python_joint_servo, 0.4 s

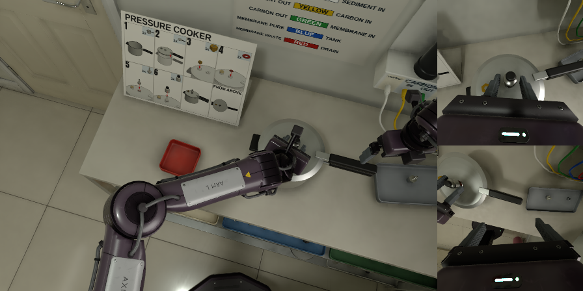R joints -34 131 26 95 -71 31 122, 488 -395 1125, 0 0 -100, 0 -100 0, 110. L joints 93 -6 -117 72 -30 -19 -52, 586 -211 991, 54 -45 -71, -64 -77 0, 42. Torso joints 812. Camera 259 37 1912, 35 -3 -94, -8 -100 0
right.servo_j([-0.594, 2.283, 0.451, 1.665, -1.236, 0.542, 2.127])
right.gripper.move(0.110)
left.servo_j([1.616, -0.113, -2.034, 1.259, -0.528, -0.331, -0.910])
left.gripper.move(0.042)
torso.move(0.812)

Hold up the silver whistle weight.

left.servo_j([1.610, -0.119, -2.037, 1.249, -0.524, -0.331, -0.913])
